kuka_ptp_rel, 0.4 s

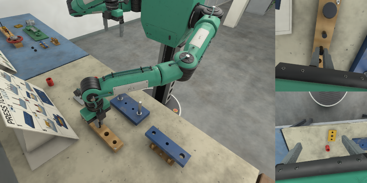R joints 81 42 -57 133 -76 114 -88, 390 -168 268, 0 0 -100, 0 100 0, 110. L joints 79 10 -81 44 77 -87 -62, 783 109 53, 0 0 -100, -99 10 0, 10. Torso joints 680. Camera 997 453 631, -59 -41 -70, -61 79 6

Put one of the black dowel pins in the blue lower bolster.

R: PTP_REL {A1 0.02, A2 -0.04, A3 -0.02, A4 0.01, A5 0.01, A6 0.01, A7 0.05}
L: PTP_REL {A1 1.84, A2 2.03, A3 1.32, A4 4.61, A5 0.37, A6 -3.25, A7 2.25}
L: GRIP(0.0)
